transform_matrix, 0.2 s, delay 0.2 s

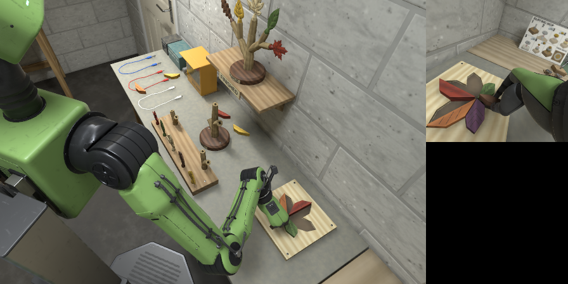R 317 -506 58, 21 -16 -97, -61 -79 0, 4, tips 15 34 124, 16 61 126, 7 45 63, -10 43 55. Base. Camera -156 -438 986, 60 24 -77, 37 -93 0
matrix: 0.761 -0.614 0.208 0.317 -0.594 -0.789 -0.156 -0.506 0.260 -0.005 -0.965 0.058; gripper: 0.004; thumb: 0.015 0.034 0.124; index: 0.016 0.061 0.126; middle: 0.007 0.045 0.063; ring: -0.010 0.043 0.055
base: 0.000 0.000 0.000

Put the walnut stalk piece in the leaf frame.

matrix: 0.767 -0.608 0.206 0.319 -0.591 -0.794 -0.144 -0.506 0.251 -0.012 -0.968 0.049; gripper: 0.000; thumb: 0.016 0.046 0.120; index: 0.017 0.049 0.121
